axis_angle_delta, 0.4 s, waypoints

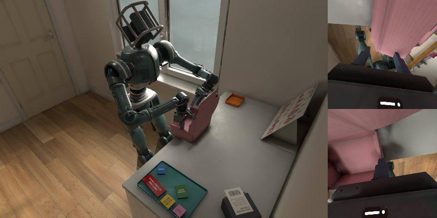R 440 -98 93, 1 -1 -100, 4 -100 1, 0. L 379 137 113, -31 -43 -85, 2 -89 45, 66. Base. Camera 989 -871 920, -54 61 -59, 77 64 -4

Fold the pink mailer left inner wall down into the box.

right position: 0.0 -0.1 -1.4; rotation: -0.42 0.80 0.42 0.5; gripper: 0.0
left position: 0.3 -2.3 -5.1; rotation: 0.92 0.37 -0.14 9.1; gripper: 5.6
base: 0.0 0.0 0.0
